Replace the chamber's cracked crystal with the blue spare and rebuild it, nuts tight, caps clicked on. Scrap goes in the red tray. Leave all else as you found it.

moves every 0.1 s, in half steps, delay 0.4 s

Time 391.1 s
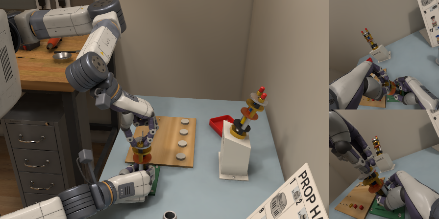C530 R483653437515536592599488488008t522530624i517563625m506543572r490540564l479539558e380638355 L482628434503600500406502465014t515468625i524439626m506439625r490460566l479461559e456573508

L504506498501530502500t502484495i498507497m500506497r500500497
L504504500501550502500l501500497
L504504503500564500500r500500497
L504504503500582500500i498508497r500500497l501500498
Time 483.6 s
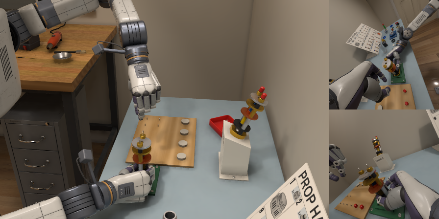C530 R483653437515536592599488488008t522530624i517563625m506543572r490540565l479539558e380638355 L480627463501600498457502590006t515470623i516440624m506456573r490460565l478461559e449559563

L500556527500418500500e520524469
L500566527500422500500e524532463
L500570522500436500500e524538459
L501570515500454500500e521540462
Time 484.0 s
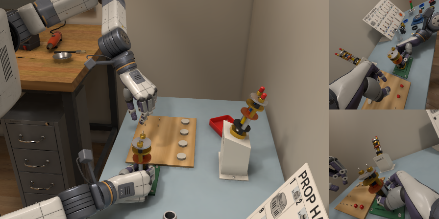C530 R483653437515536592599488488008t522530624i517563625m506543572r490540565l479539558e380638355 L479634469501600499419502559009t515471624i515437625m506456574r490460566l478461559e450561563

L502562508500470500500e517536471
L504548503e511528481
L504532500500494500500
L504522500
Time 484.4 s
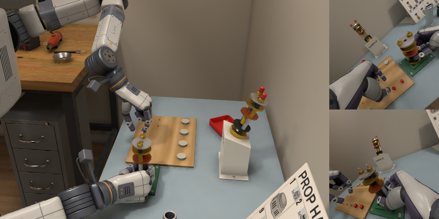C530 R483653437515536592599488488008t522530624i517563625m506543572r490540565l479539558e380638355 L478647473502600499402502518010t515471624i515436625m506456574r490460566l478461559e455568556

L504512500
L504508498
hold
hold
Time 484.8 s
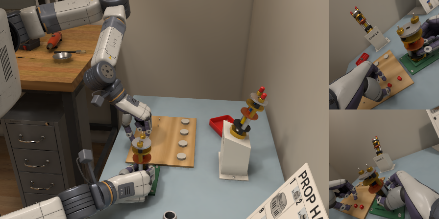C530 R483653437515536592599488488008t522530624i517563625m506543572r490540565l479539558e380638355 L478654474502600499401502511010t515471624i515436625m506456574r490460566l478461559e456572553

hold
L502508499
L502512499
L502518499
L504518500
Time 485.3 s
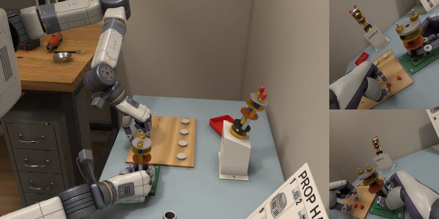C530 R483653437515536592599488488008t522530624i517563625m506543572r490540565l479539558e380638355 L478655474502600499401502511010t515471624i515436625m506456574r490460566l478461559e456573553

L504516500
L504510500
L504506498
hold
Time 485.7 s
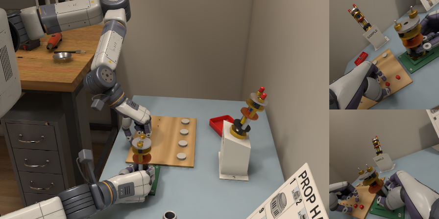C530 R483653437515536592599488488008t522530624i517563625m506543572r490540565l479539558e380638355 L478657474502600499401502511010t515471624i515436625m506456574r490460566l478461559e457574553

hold
Lt500494500i500504500
hold
Li500504500
Lt500495500i500504500
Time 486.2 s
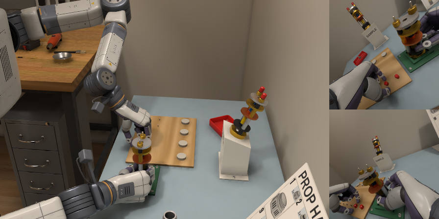C530 R483653437515536592599488488008t522530624i517563625m506543572r490540565l479539558e380638355 L478658474502600499401502511010t515471624i515436625m506456574r490460566l478461559e457575553

Lt500496500i500504500
Lt500495500i500505500
Lt501496499i501504499
Lt501492497i501508497m500500497r500499498l501500498
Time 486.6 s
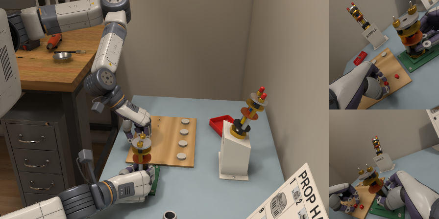C530 R483653437515536592599488488008t522530624i517563625m506543572r490540565l479539558e380638355 L478658474502600499401502511002t515465624i516440625m506456574r490460566l478461559e457575553

Lt501488495i502512495r500500497
Lt501488495m500500497l501499497
Lt501486496i502513496m500500497r500500497
Lm500500497r500500497l501499498
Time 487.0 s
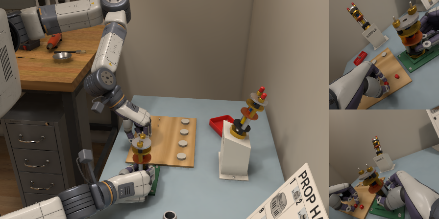C530 R483653437515536592599488488008t522530624i517563625m506543572r490540565l479539558e380638355 L478658474502600499401502511000t515464625i516441626m506456574r490460565l478461559e457575553

Lm500500497l500500498
Li502513495m500500497r500500497l500500498
L504500500
L504494500m500500497r500499497l500499498
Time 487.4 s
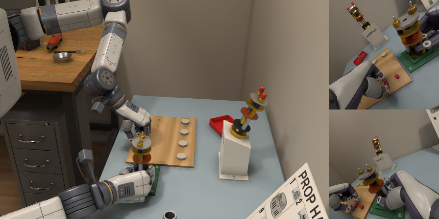C530 R483653437515536592599488488008t522530624i517563625m506543572r490540565l479539558e380638355 L478658474502600499401502511000t515463624i516442626m506456569r490460562l479460556e457575553

L504484498
L502472499t502487495m500500497r500499498l500499498
L503458496e494468505
L504448494e492460502
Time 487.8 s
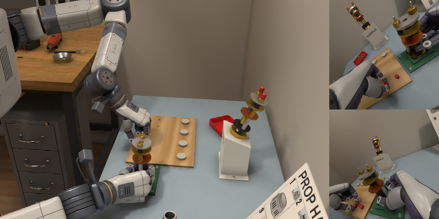C530 R483653437515536592599488488008t522530624i517563625m506543572r490540565l479539558e380638355 L478658474502600499401502511000t515464625i516442625m506456566r490460559l479460554e457575553

L505438484m500499499r499499499l500499499e492454493
L506428472
L509422455501500502500
L510418436
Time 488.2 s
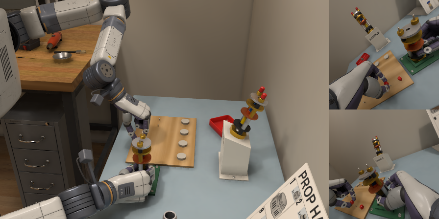C530 R483653437515536592599488488008t522530624i517563625m506543572r490540565l479539558e380638355 L478650473502600499401503511000t515464624i516442625m507456564r490459557l478459552e456569554

L514424421
L513432410e499464427
L514444408e498472420
L514456408e496480417
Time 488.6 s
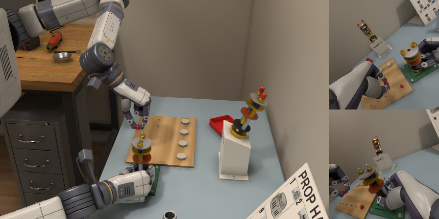C530 R483653437515536592599488488008t522530624i517563625m506543572r490540565l479539558e380638355 L478634466502600499401502511000t515464624i516442625m507455563r490458556l478458551e455561548

L513472415
L512486427
L511500443
L509512460
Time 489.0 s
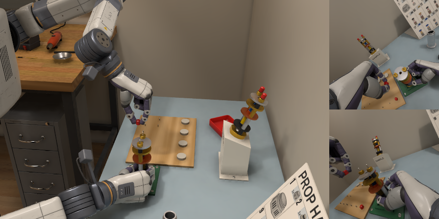C530 R483653437515536592599488488008t522530624i517563625m506543572r490540565l479539558e380638355 L480622448502600499401502511000t515464624i516442625m507455563r490458556l478458551e454555532

L508518476
L507516487
L507512496
L504508498
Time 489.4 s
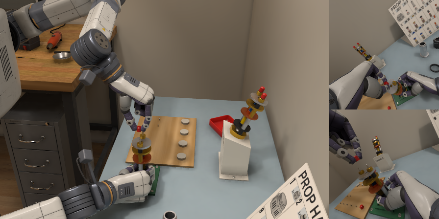C530 R483653437515536592599488488008t522530624i517563625m506543572r490540565l479539558e380638355 L482620436502600500401502511000t515464624i516442625m507455563r490458556l478458551e454557521

L504506500
hold
hold
hold
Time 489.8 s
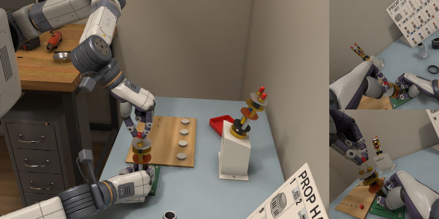C530 R483653437515536592599488488008t522530624i517563625m506543572r490540565l479539558e380638355 L482622434502600499401502511000t515464624i516442625m507455563r490458556l478458551e454558519

L504504498
hold
L505506497
L505508497
L504512498
L504512498
L504512500
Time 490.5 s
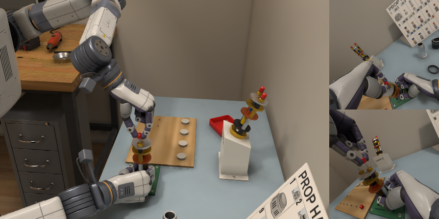C530 R483653437515536592599488488008t522530624i517563625m506543572r490540565l479539558e380638355 L482623434502600499401502511000t515464624i516442625m507455563r490458556l478458551e455558519

L504512500
L504512500
hold
hold
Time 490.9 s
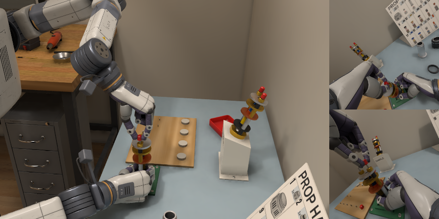C530 R483653437515536592599488488008t522530624i517563625m506543572r490540565l479539558e380638355 L482624434502600499401502511000t515464624i516442625m507455563r490458556l478458551e455559519

hold
Lt502481493i503518493r500499500
L504506498t503479492i504520492
L504508498t503478492
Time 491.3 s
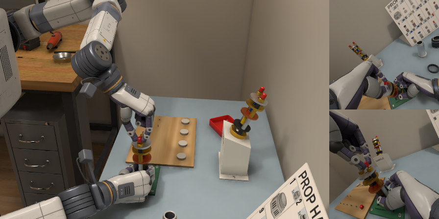C530 R483653437515536592599488488008t522530624i517563625m506543572r490540565l479539558e380638355 L482625434502600499401502511000t515464624i516442625m507455563r490458556l478458551e455560519

L504510498r500499499
L505510497t506480492i498519491
L506510499t506482493i496517492
L507510501
L507510501
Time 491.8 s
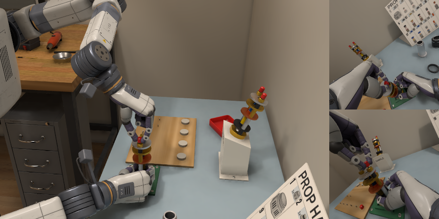C530 R483653437515536592599488488008t522530624i517563625m506543572r490540565l479539558e380638355 L482626434502600499401502511000t512461623i523444625m507455563r490457556l478458551e455560519

Le499496498
hold
hold
hold
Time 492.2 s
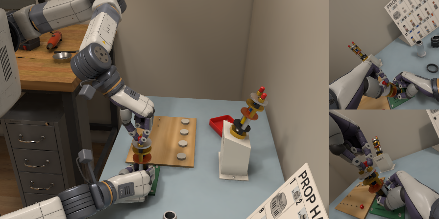C530 R483653437515536592599488488008t522531624i517563625m506543572r490540565l479539558e380638355 L482626433502600499401502511000t505459622i518447624m507455563r490457556l478458551e455561519

L505508502t512484495i501513494
L505506497t512488497i501510496
L504504494t512490498i501508497
L504504494t511491498i501507498
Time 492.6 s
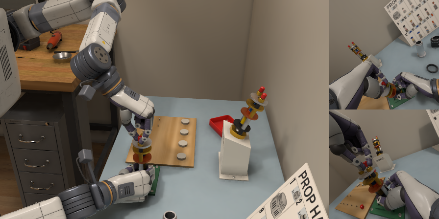C530 R483653437515536592599488488008t522531624i517563625m506543572r490540565l479539558e380638355 L482626433502600499401502511000t505460622i518447624m507455563r490457556l478458551e455560518

Lt509491498i500506498
L506502499
Lt501495499i500501500
Li500501500
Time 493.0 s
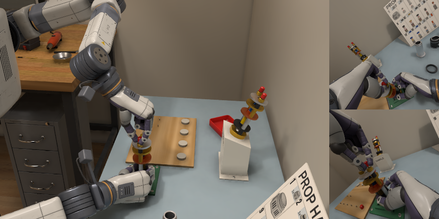C530 R483653437515536592599488488008t522531624i517563625m506543572r490540565l479539558e380638355 L481627432502600499401502511000t514458623i518451623m507455563r490457556l478458551e455560517

Lt501504501i499498502m500502511r500503510l501503509
hold
L504502500i500500502r500502509
L504502498t501496499i500499500r500500503l500500502
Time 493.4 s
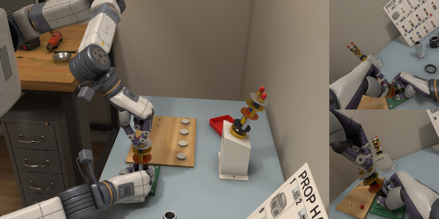C530 R483653437515536592599488489008t522531624i517563625m506543572r490540565l479539558e380638355 L481627432502600499401502511000t514458623i517450623m507455563r490457556l478458551e455560517

L503502496t501490497i501504498m500500498r500500498l500500498
L502504495m500500497r500500497l501500497e503512496
Lt501492498m500500497r500500497
Lm500500497r500500497l501499497
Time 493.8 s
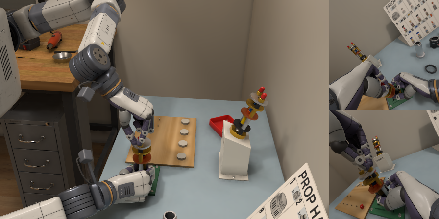C530 R483653437515536592599488489008t522531624i517563625m506543572r490540565l479539558e380638355 L481626432502600499401502511000t515462624i517450625m507457574r490460566l479461560e455560516

L505500497i500505498m500500497r500500497
Lt501496499i500503499m500500497l500500498
L504502500t501497499i500502499m500500497r500499498l500500498
L504502498t501498499i501501499m500499498
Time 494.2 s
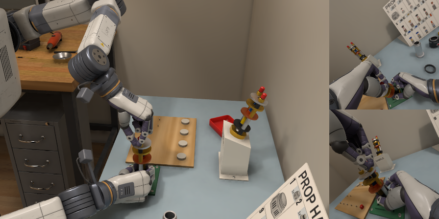C530 R483653437515536592599488489008t522530624i517563625m506543572r490540565l479539558e380638355 L481627431502600499401502511000t515459624i517448625m507457571r490460562l479460556e455561516

L504498498m500499500l500499500
L503490496r500499500l500500501
L504486498m500500501r500500501
L506484499i500502500
L506484499t500498501i499501501m500501507r500501506l501501505
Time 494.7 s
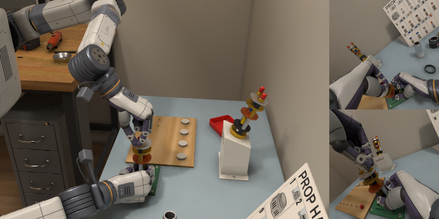C530 R483653437515536592599488489008t522530624i517563625m506543572r490540565l479539558e380638355 L481626431502600499401502511000t515459624i517447625m507456567r490459559l479460554e455561516

L504486500i499502501r500501506
L504490500t500499500i499501500
L504496500t501493497i501508497m500500499r500500499l500500499
Lt501493498m500500497r500500497l500500497
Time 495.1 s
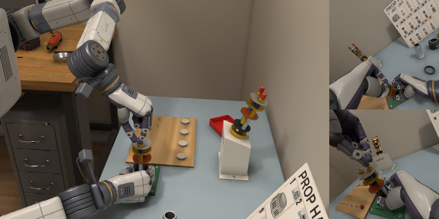C530 R483653437515536592599488489008t522530624i517563625m506543572r490540565l479539558e380638355 L481623431502600499401502511000t515459624i517447625m507456568r490459560l478460555e455560516

Lt501494499i501505499
Li501505499m500500497r500500497l500500498
Lm500500497r500499498l500499498
L504500498
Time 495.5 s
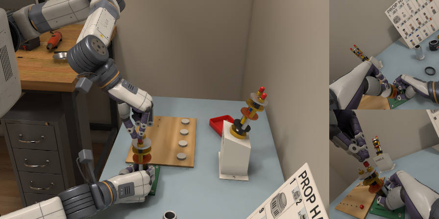C530 R483653437515536592599488489008t522530624i517563625m506543572r490540565l479539558e380638355 L481621431502600499401502511000t515459624i516448626m507457574r490460566l479461559e454559517

L504496498t501496498i501504498l500499500
L504490500t501496498i501503499m500500501
L507488505502500499500t501502499i500497500m500500502r500500502l500500502
L510490511t500508500i498488501m500500504r500501503l501501503
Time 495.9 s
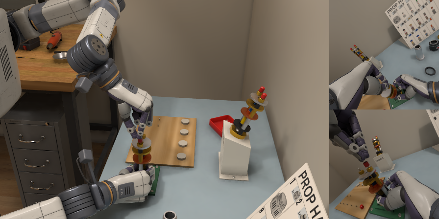C530 R483653437515536592599488489008t522530624i517563625m506543572r490540565l479539558e380638355 L481621431502600499401502511000t514459625i517448626m507457569r490459561l479460555e454559517

L510498515t500511500i497481502m499500505r500502503
L511508517t500510500i498487500r500500502l500501503
L508518512i499494499r500500502
L506522504l500500501
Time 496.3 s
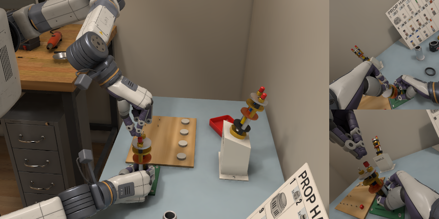C530 R483653437515536592599488489008t522530624i517563625m506543572r490540565l479539558e380638355 L481618432503600500401503511000t515462625i517449625m507457570r490459562l478460556e454558518

L506518499
L505512497t500499500
L504508498t500499500
hold
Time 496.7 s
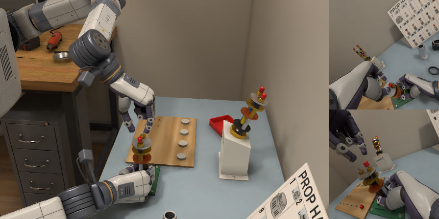C530 R483653437515536592599488488008t522530624i517563625m506543572r490540565l479539558e380638355 L482620434503600500401503511011t515472625i515435626m506457575r490460565l478461560e455559520

hold
hold
L504508498
L501514497e498498496
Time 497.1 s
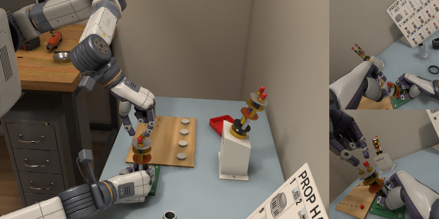C530 R483653437515536592599488489008t522530624i517563625m506543572r490540565l479539558e380638355 L482621434503600500401503511010t515471624i515435626m506457575r490460566l479461560e455559520

L500518496
L501518497
L504516498
L504512500
hold
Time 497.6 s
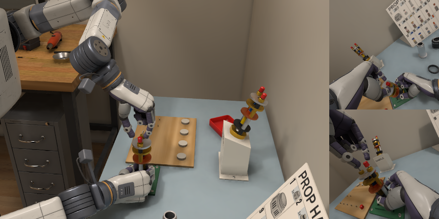C530 R483653437515536592599488489008t522530624i517563625m506543572r490540565l479539558e380638355 L481623434503600500401503511010t515471624i515435626m506457575r490460566l479461560e455559519

hold
Lt500495500i500505500
hold
Lt500495500i500505500
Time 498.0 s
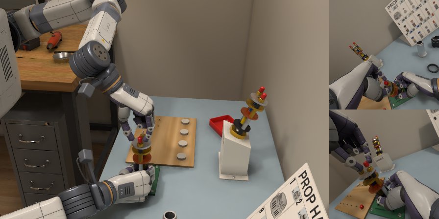C530 R483653437515536592599488489008t522530624i517563625m506543572r490540565l479539558e380638355 L481625434503600500401503511010t515471624i515435626m506457575r490460566l479461560e455560519

Lt500495500i500501500
L504504498t500495500
Lt500495500
Lt500495500
Lt500498499i501505499
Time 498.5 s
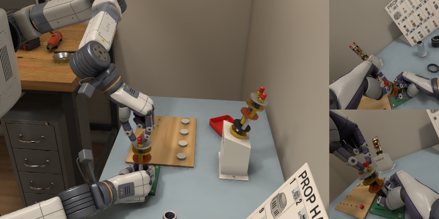C530 R483653437515536592599488489008t522530624i517563625m506543572r490540565l479539558e380638355 L481625434503600500401503511003t515466625i515439626m506457575r490460566l479461560e455560519

Lt501493497i502511497m500500498r500499499l500500499
Lt501489495i502515495m501500497r500500497l500500497
Lt501488496i502515495l501500497
Lt501488496m500500497r500500497
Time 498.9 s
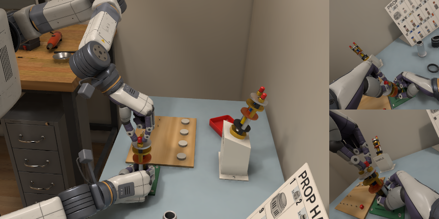C530 R483653437515536592599488489008t522530624i517563625m506543572r490540565l479539558e380638355 L481625434503600500401503511000t515462625i515438626m506457575r490460566l479461560e455560519

Lm500500497r500500497l501499498
Lm500500497l500500498
Lt502488496m500500497r500500497l500500498
Lm500500497r500500497l500500498
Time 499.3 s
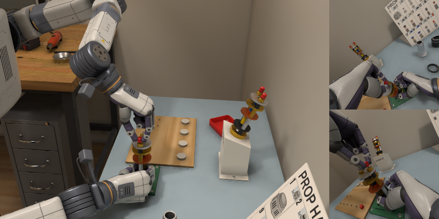C530 R483653437515536592599488489008t522530624i517563625m506543572r490540565l479539558e380638355 L481625434503600500401503511000t515462624i516440626m507457572r491460563l479461557e455560519

Lt503481493i504520492m500500497l500499498
L504504500t503476490i505525489m500500497r499499498l500499498
L504506500i504526489m500500497l500499498
L504510500r499499498
